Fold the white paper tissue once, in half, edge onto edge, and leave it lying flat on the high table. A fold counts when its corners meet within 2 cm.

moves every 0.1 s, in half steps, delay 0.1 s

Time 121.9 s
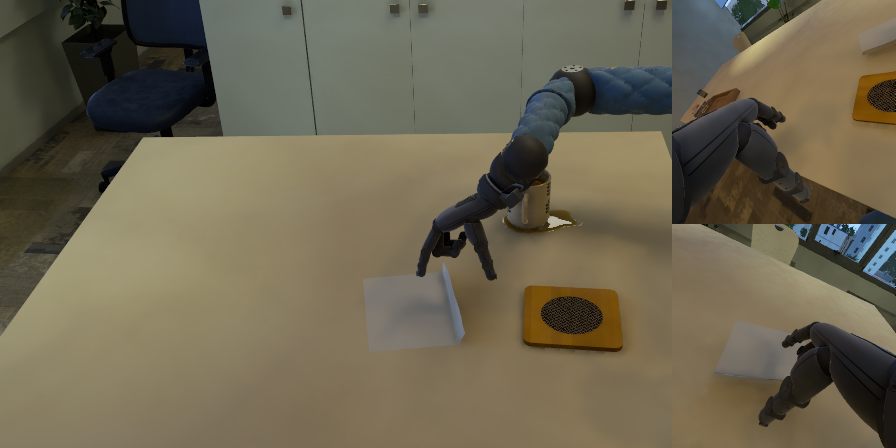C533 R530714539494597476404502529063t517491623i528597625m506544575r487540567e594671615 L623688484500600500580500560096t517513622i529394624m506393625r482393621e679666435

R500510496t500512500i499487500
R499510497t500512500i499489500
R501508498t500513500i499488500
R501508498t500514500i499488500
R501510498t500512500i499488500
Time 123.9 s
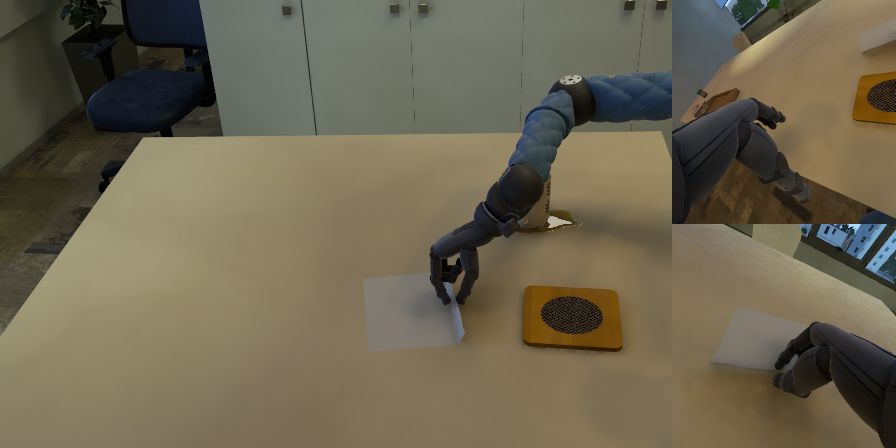C533 R529726538494597476404502529000t517535624i524555625m506544575r487540567e594675613 L623688484500600500580500560096t517513622i529394623m506393625r482393621e679666435

Rt500504500i500496500
Rt500504500i500496500
Rt500504500i500496500
Rt500505500i500495499
Rt500506499i500494498
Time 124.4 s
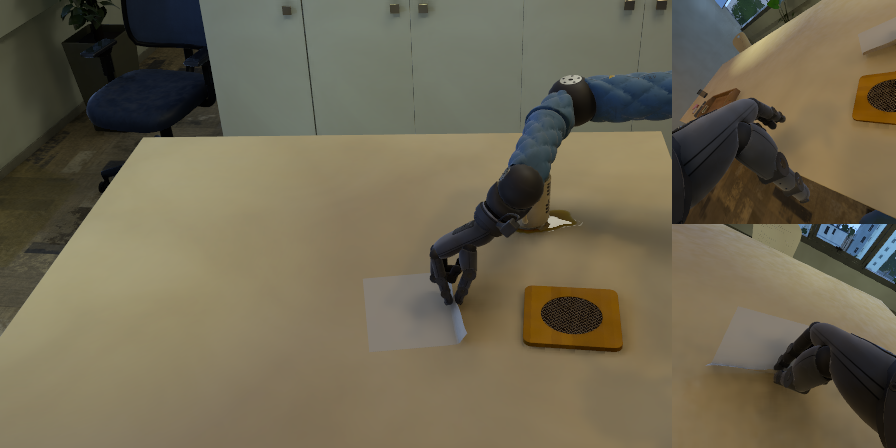C533 R529726538494597476404502529000t517538624i524552626m506544575r487540567e594675613 L623688484500600500580500560096t517513622i529394623m506393625r482393621e679666435

Rt500508499
Rt501506498i500493498m500500499
Rt501507498m500500497r500500498
Rr500500497
Ri500493498m500500497
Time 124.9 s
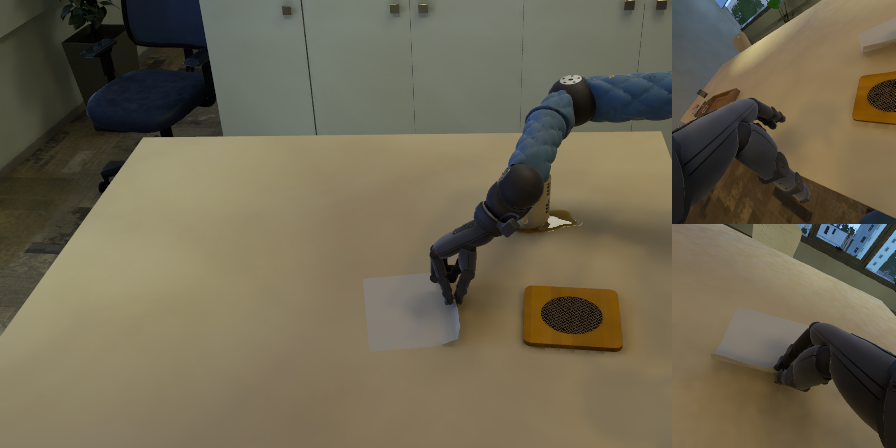C533 R529726538494597476404502529000t515539624i524551625m506544573r487540565e594675613 L623688484500600500580500560096t517513622i529394623m506393625r482393621e679666435

Rm500500497r500500497
Rm500500497
R500486500499500497500r500501498
R496472500499500493500
R489466499500500491500
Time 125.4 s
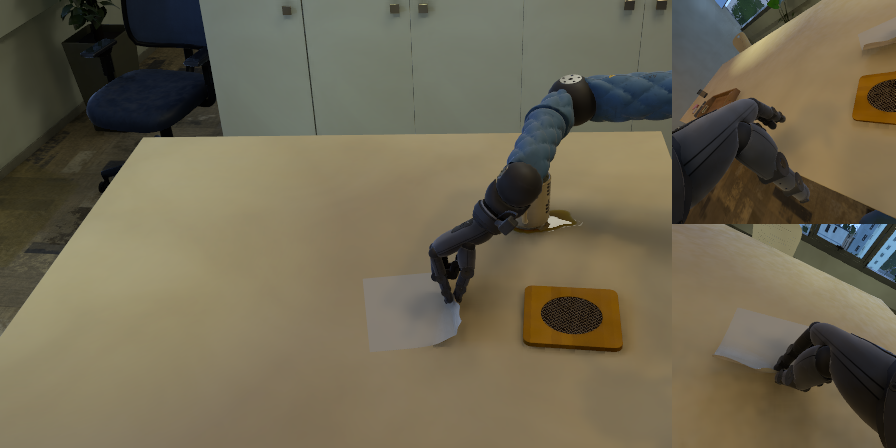C533 R528723538497597475404504529000t515539624i524551625m506544569r487541562e594674613 L623688484500600500580500560096t517513622i529394623m506393625r482393621e679666435

R485468499502500492500
R489476499501500494500
hold
hold
hold
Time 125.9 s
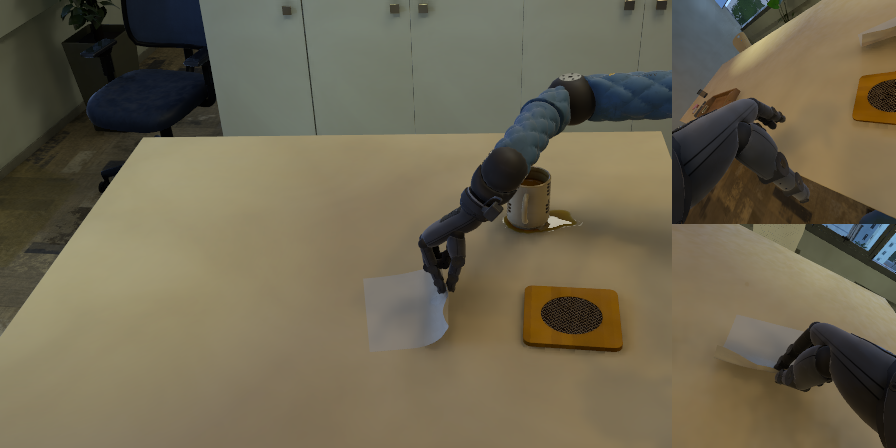C533 R526719538502597476405509529000t515539624i524551625m506544569r487541562e592673610 L623688484500600500580500560096t517513622i529394623m506393625r482393621e679666435

hold
hold
hold
hold
hold
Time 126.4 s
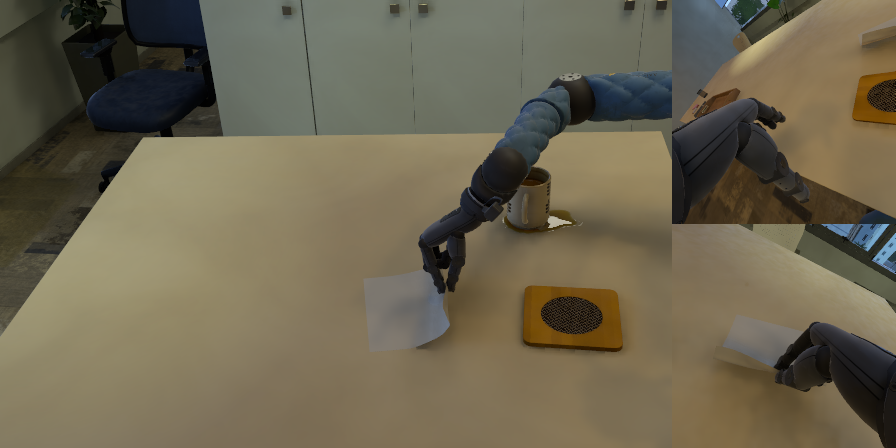C533 R526719538501597476405509529000t515540624i524551625m506544569r487541562e592673610 L623688484500600500580500560096t517513622i529394624m506393625r482393621e679666435

hold
hold
hold
hold
hold
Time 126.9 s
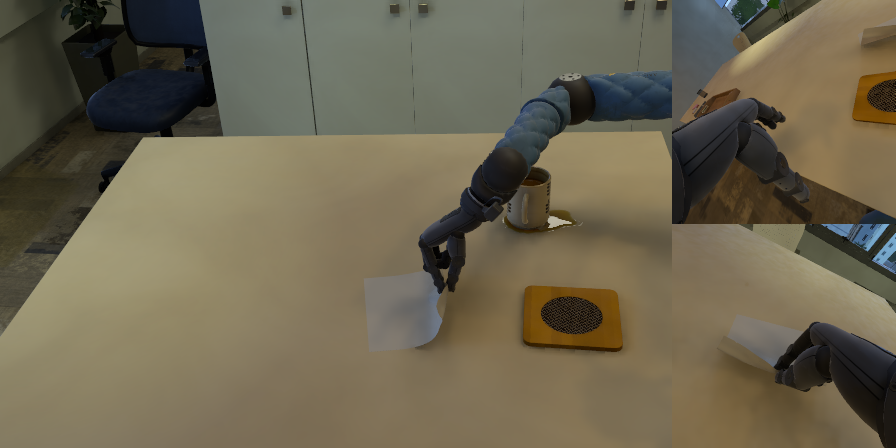C533 R526719538501597476405509529000t515540624i524551625m506544569r487541562e592673610 L623688484500600500580500560096t517513622i529394623m506393625r482393621e679666435

hold
hold
hold
hold
hold
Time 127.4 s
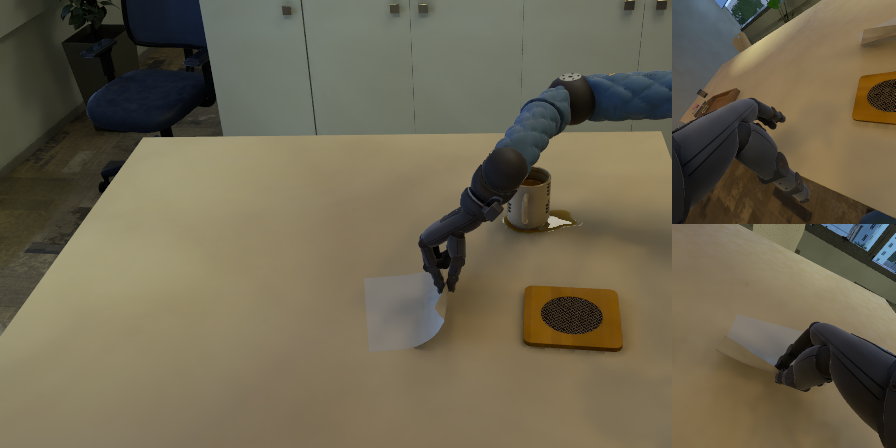C533 R526719538501597476405509529000t515540624i524551625m506544569r487541562e592673610 L623688484500600500580500560096t517513622i529394623m506393625r482393621e679666435

hold
hold
hold
hold
hold
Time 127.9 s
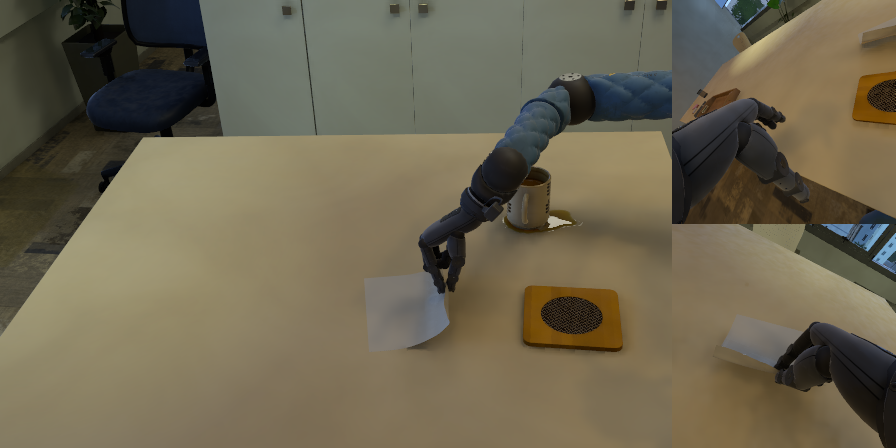C533 R526719538501597476405509529000t515540624i524551625m506544569r487541562e592673610 L623688484500600500580500560096t517513622i529394623m506393625r482393621e679666435

hold
hold
hold
R463480501
R422466502499500502500
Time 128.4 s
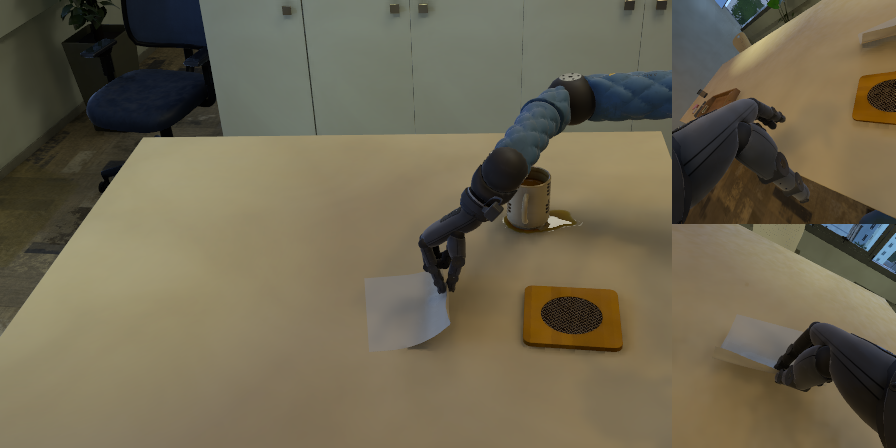C533 R522718538501597476405509529000t515540624i524551625m506544569r487541562e592672608 L623688484500600500580500560096t517513622i529394624m506393625r482393621e679666435

R406482498499500506500
R406510498501500512500
R420542501500502518500
R440560502499502520500
R468542501500500513500
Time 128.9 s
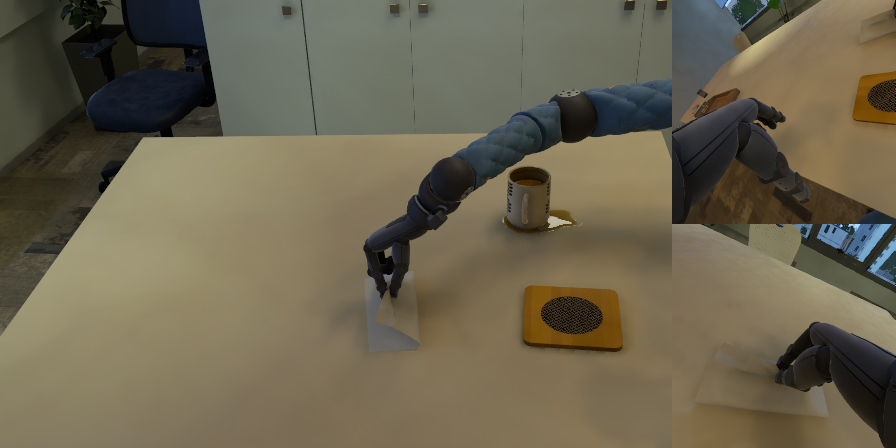C533 R499724538492596475404500530000t515540624i524551625m506544569r487541562e589675593 L622688484500600500580500560096t517513622i529394623m506393625r482393621e679666435

R493512501
hold
R504498500
hold
hold
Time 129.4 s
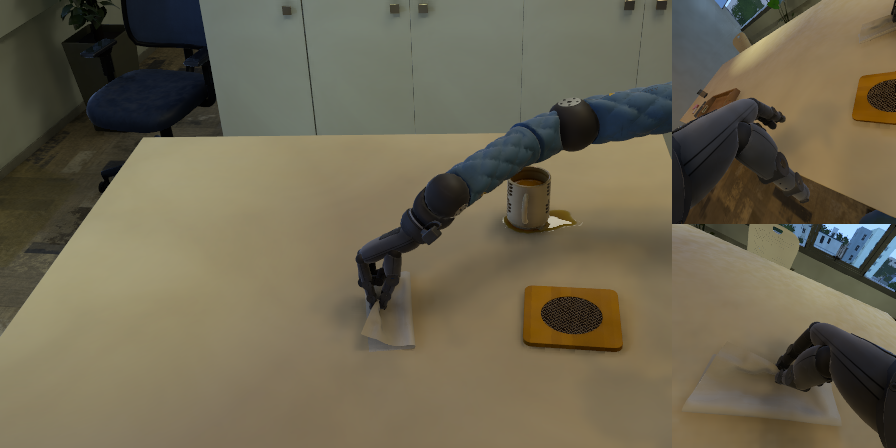C533 R497726538490596475404497529000t515540624i524551625m506544569r487541562e589676592 L623688484500600500580500560096t517513622i529394623m506393625r482393621e679666435

hold
hold
hold
hold
hold
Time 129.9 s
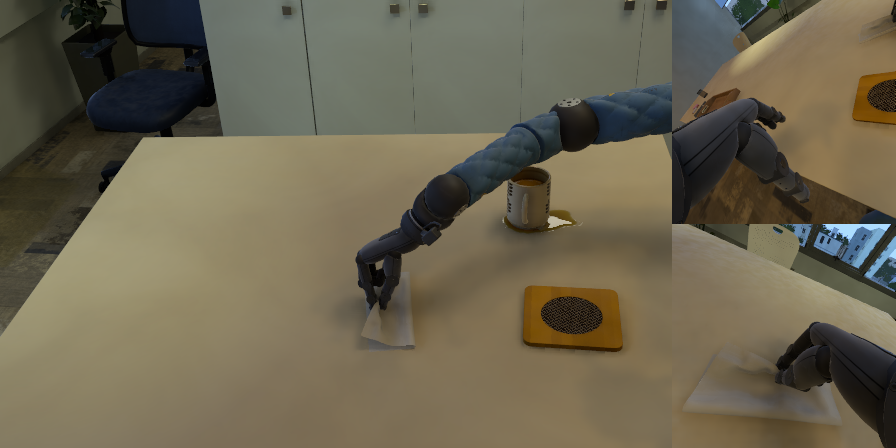C533 R497726538489596475404497529000t515540624i524551625m506544569r487541562e589676592 L623688484500600500580500560096t517513622i529394623m506393625r482393621e679666435

hold
hold
hold
hold
hold
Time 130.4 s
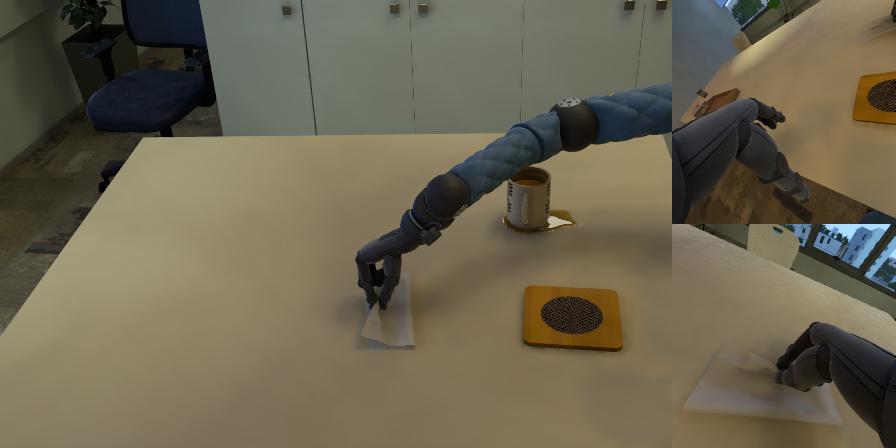C533 R497726538489596475404497529000t515540624i524551625m506544569r487541562e589676592 L623688484500600500580500560096t517513622i529394623m506393625r482393621e679666435

hold
hold
hold
hold
hold
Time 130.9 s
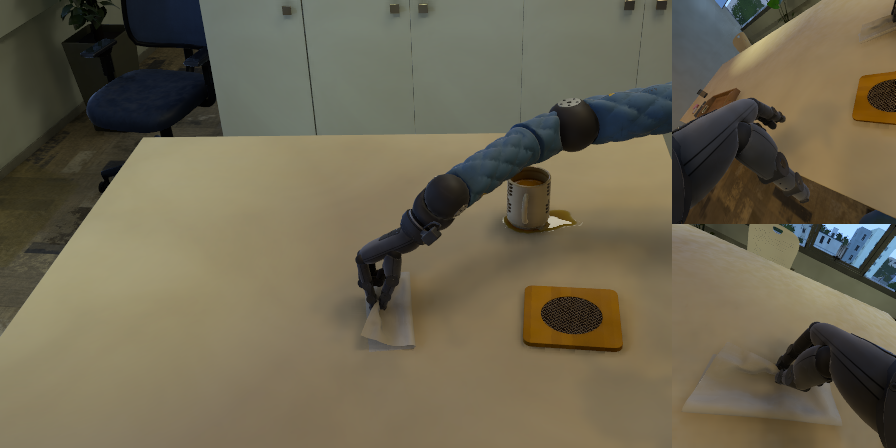C533 R497726538489596475404497529000t515540624i524551625m506544569r487541562e589676592 L623688484500600500580500560096t517513622i529394623m506393625r482393621e679666435

hold
hold
hold
hold
hold
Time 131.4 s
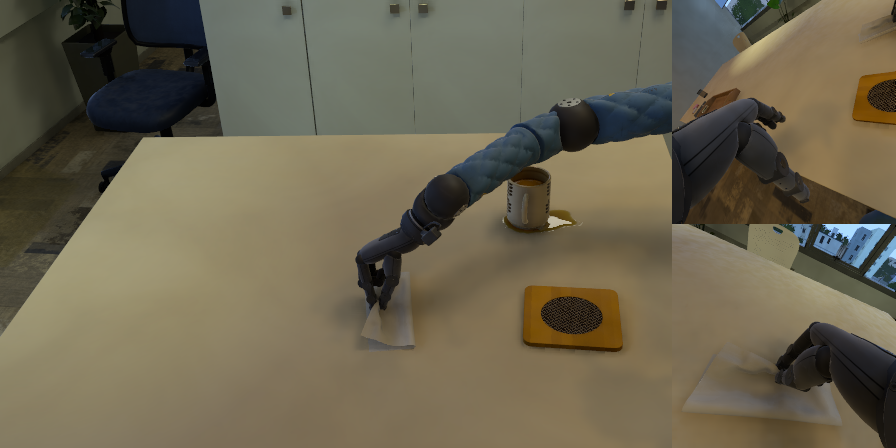C533 R497726538489596475404497529000t515540624i524551625m506544569r487541562e589676592 L623688484500600500580500560096t517513622i529394623m506393625r482393621e679666435

hold
hold
hold
hold
hold
